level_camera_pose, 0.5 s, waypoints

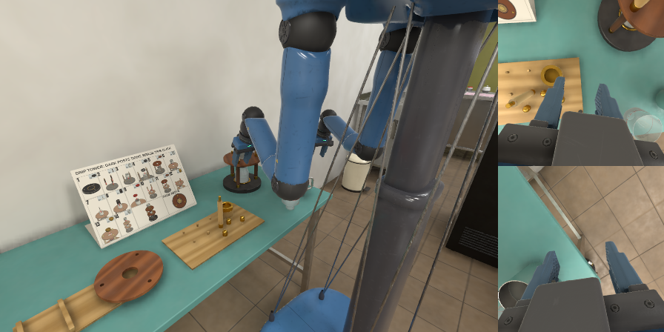R 363 496 1259, -9 97 24, 93 0 36, 65. L -31 415 974, -21 91 35, 85 0 53, 44. Base. Camera 662, 0 41 91, 100 -1 0
R591624565491597524593500536065 L492604493479591535585500553044 B500500500

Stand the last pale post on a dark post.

L479621456465585539574500567044
